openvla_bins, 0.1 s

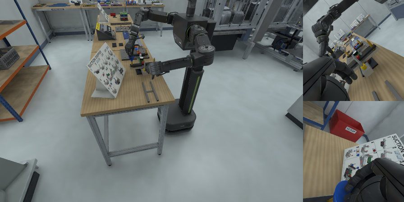R -167 -380 1176, -2 74 67, -45 59 -67, 2, tips 13 32 105, 20 46 105, 5 46 105, -8 34 55, -18 33 50. L 0 -184 980, -10 47 88, 22 87 -44, 52, tips 13 -7 105, 20 -71 106, 6 -72 105, -9 -34 55, -18 -33 50. Base. Camera 1595, 2 -74 -67

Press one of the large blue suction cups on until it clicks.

128 129 129 128 128 128 5 128 128 128 128 128 128 128 128 128 128 128 128 128 128 128 128 128 128 128 128 128 165 128 128 128 128 128 128 128 128 128 128 128 128 128 128 128 128 128 128
